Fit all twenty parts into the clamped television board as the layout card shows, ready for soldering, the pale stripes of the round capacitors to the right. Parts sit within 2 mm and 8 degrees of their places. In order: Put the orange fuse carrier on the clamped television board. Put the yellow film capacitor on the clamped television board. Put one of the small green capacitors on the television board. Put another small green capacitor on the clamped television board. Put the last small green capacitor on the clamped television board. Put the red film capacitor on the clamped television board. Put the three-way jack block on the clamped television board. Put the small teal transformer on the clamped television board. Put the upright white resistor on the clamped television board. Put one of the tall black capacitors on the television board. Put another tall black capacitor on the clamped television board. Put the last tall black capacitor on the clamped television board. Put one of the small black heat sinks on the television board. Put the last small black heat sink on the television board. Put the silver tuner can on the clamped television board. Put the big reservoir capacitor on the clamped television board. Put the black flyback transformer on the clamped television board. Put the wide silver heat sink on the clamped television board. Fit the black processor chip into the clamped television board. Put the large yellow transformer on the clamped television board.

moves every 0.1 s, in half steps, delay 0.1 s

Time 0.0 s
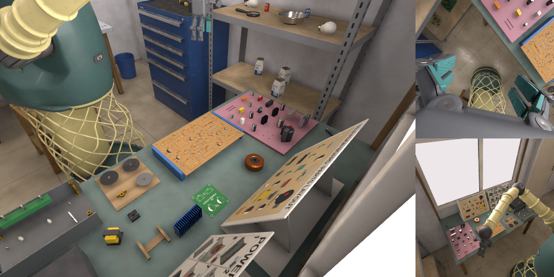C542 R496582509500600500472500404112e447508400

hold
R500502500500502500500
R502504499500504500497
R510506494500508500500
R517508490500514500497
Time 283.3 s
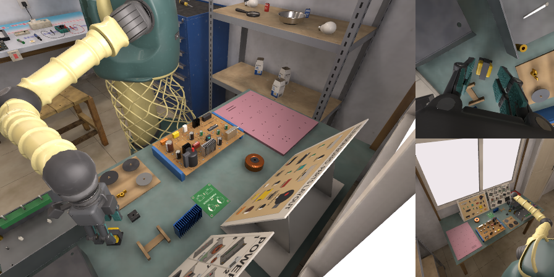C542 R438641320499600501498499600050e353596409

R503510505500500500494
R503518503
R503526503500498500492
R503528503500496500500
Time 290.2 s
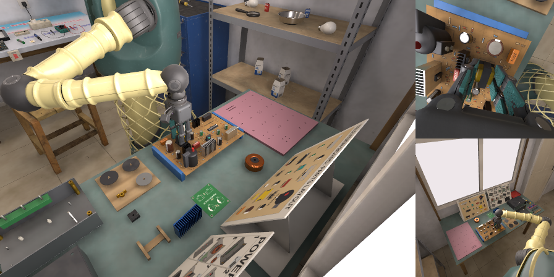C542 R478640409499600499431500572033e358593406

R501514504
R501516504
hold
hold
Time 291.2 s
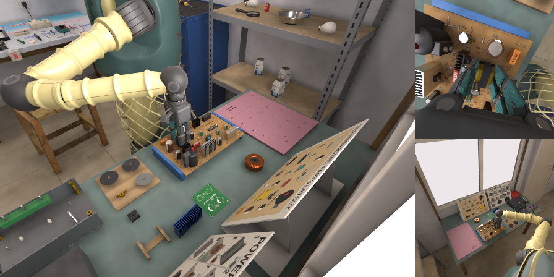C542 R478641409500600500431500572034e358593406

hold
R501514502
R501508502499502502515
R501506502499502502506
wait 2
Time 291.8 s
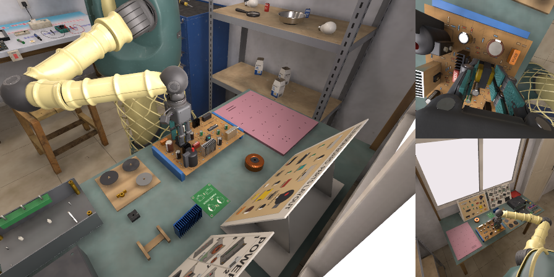C542 R478641409500600499431500572033e358593406

hold
R501504502
R499498502500500500500
R499498502
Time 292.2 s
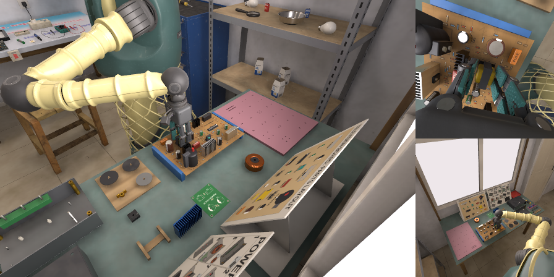C542 R478642409500600500431500573040e358593406

hold
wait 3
R498498499
hold
R498498499
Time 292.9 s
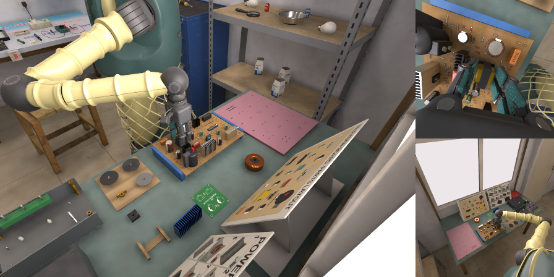C542 R478641409500600500431500573040e358593406

hold
hold
R499492502
R499482502
R499472502
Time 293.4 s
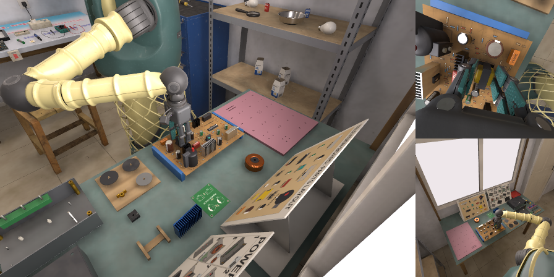C542 R477641409500600500431500573040e357593406

R502466501500500500505
R502464501
R501464502
R499456504
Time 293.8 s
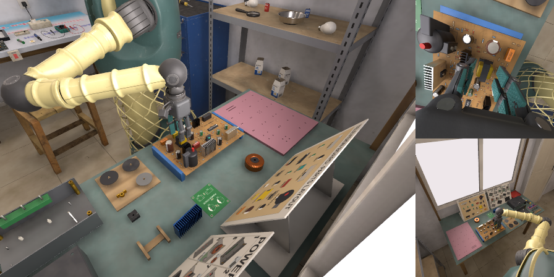C542 R477634409500600500431500573045e358593406

R499448504500500500505
R496448513
R489452524501500502508
R476458541e490500506
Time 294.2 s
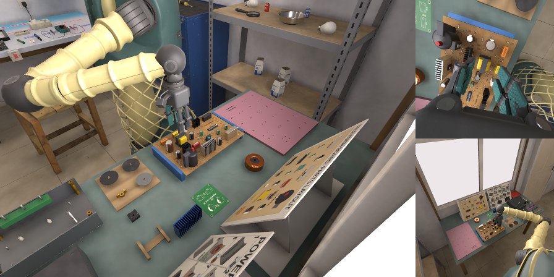C542 R477624410500600500431500573050e359593405

R464464556500500500507e473486513
R453470570e458470517
R450474575500500500506e457470519
R457476573e464476519
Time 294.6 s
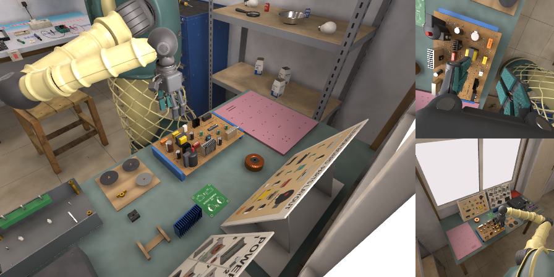C542 R469616421500600500431500573067e354590408

R464480563501500502503e470472517
R477488539
R491496516
hold
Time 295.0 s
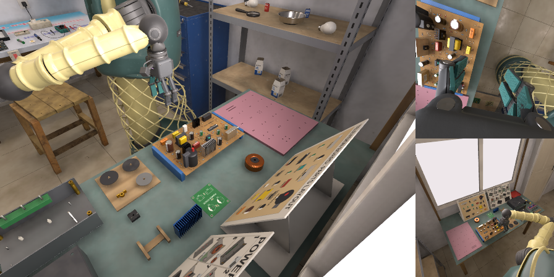C542 R462611434500600499431500573079e348585411

R500500500502500501500
hold
hold
R505502495500500500497
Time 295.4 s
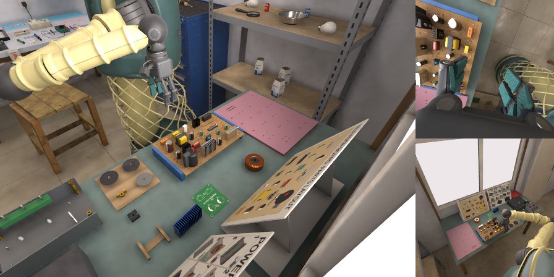C542 R461611434499600500431499573078e348586411

R511506491500500500488
R520512481
R530516473500500500487
R543522464
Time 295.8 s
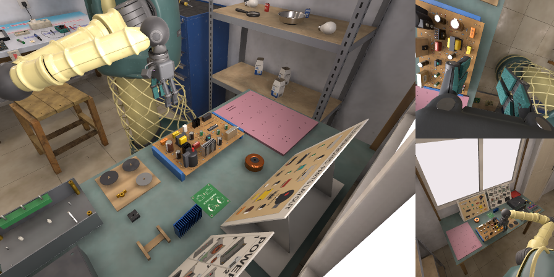C542 R464613432499600501431499573066e349585410

R554526457500500500483
R562532449
R566538444498500499483
R568538442
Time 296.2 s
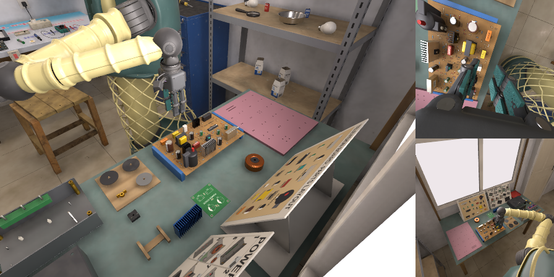C542 R475619422499600501431498573034e358581404

R568534442499500498490
R560532450
R547532459499500498495
R533532470
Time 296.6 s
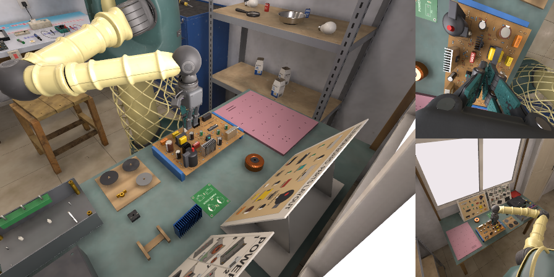C542 R489627410499600501431498573003e370577398

R522536479
R513540489
R505540497
R499528502
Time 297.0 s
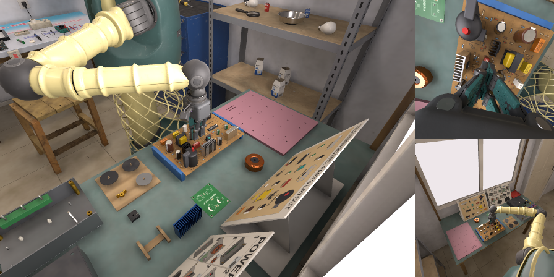C542 R494635405499600501431499573000e375576396

R499518504
R501512504
R501510502
R501508502
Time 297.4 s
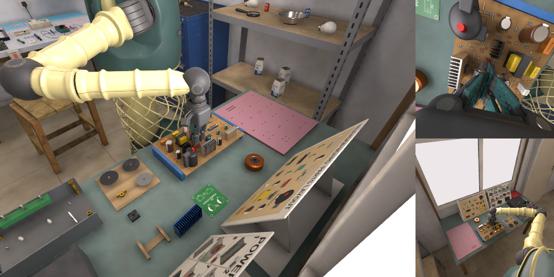C542 R494640405499600500431499573000e375576396

R499508502
R499512502
R499514502
hold
hold
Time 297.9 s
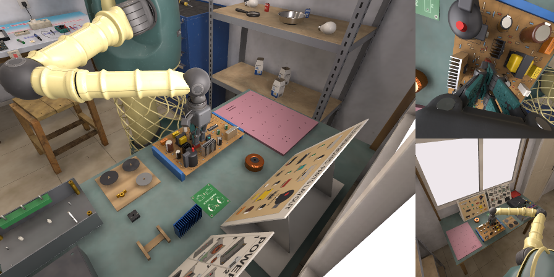C542 R494641405500600500431500573000e375575396

R499506502
R498496501
R499484504
R502472507
R505476520
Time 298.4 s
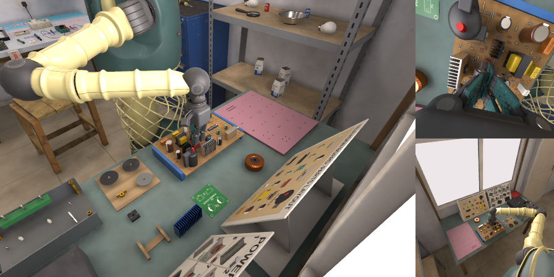C542 R494639405500600500431499573000e374576396

R507488533
R513494549
R516496563
R514498560
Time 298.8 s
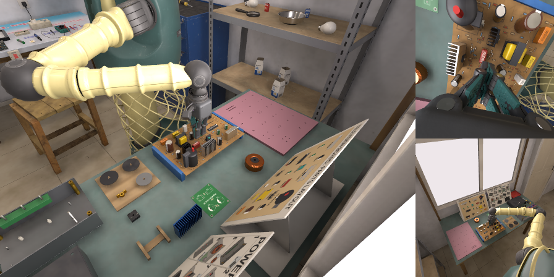C542 R496636412500600500431499573000e377575395

R511500551
R507506535
R502514521
R501518511
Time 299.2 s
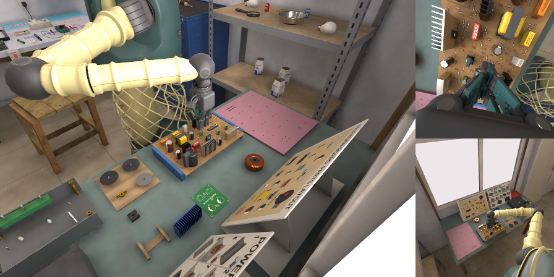C542 R498637423500600500431500573000e382574394

R501518504
R500516500
R501512498
R500508500
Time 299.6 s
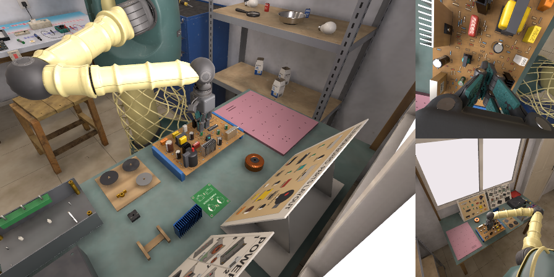C542 R498641424500600500431499573000e382574394

R499508502
hold
R500508500
hold
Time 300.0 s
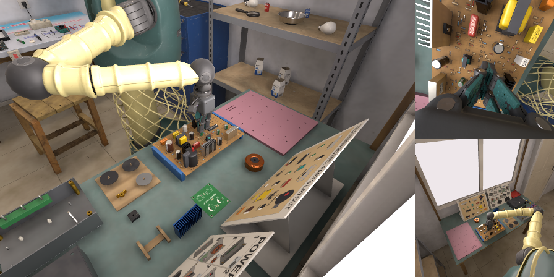C542 R499641424500600500431500573000e383574393

hold
R500500500
R500492500500500500506
R500476500
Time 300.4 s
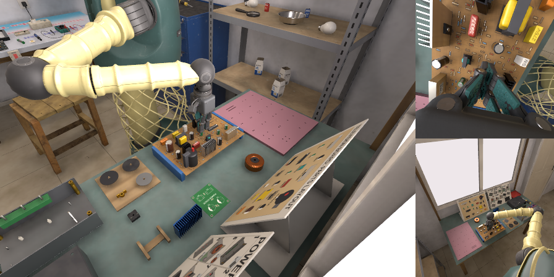C542 R499641424500600500431500573000e383574393

R499458502500500500514
R499440504500500500507
R495430505
R485428510500500500507e489496503
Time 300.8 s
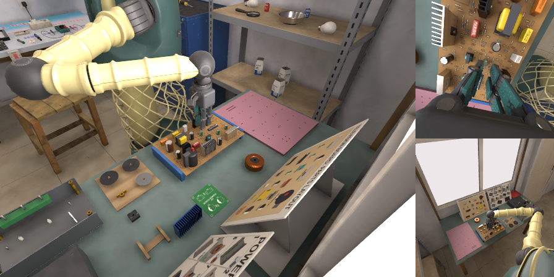C542 R498633424500600500431500573013e382574394

R472428517500500500536
R458434526
R450440532501500502518
R447450533
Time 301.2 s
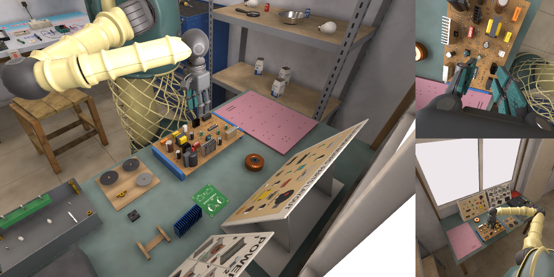C542 R493618427501600500431500573045e377575395

R450458532499500502513
R455468529
R463474523
R475482516501500502504
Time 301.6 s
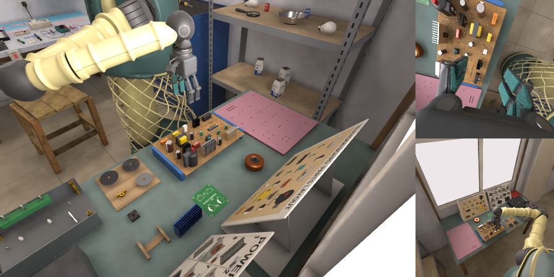C542 R482608433500600500431500573076e370578398

R487488511
hold
R499498502
hold
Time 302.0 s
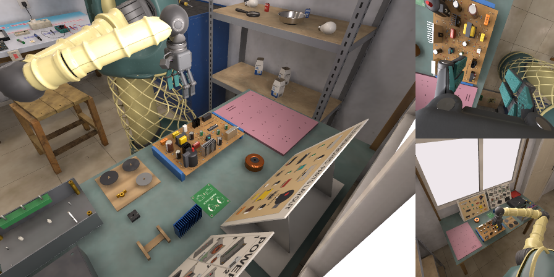C542 R478606436499600500431499573080e368579399

hold
hold
hold
hold
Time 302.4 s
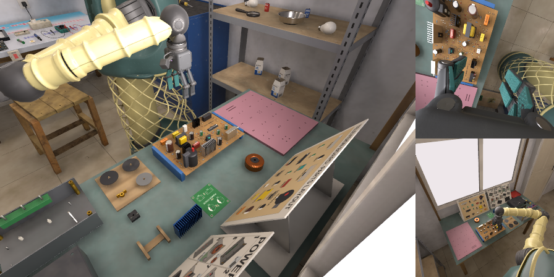C542 R478606436499600500431499573080e368579399

hold
hold
hold
hold
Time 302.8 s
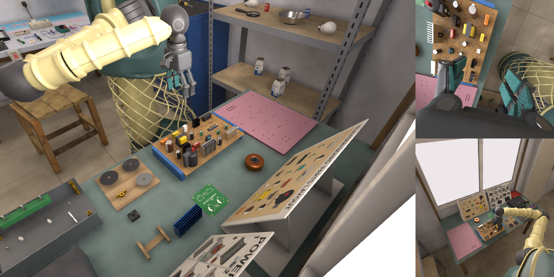C542 R478606436499600501431499573080e368579399

done
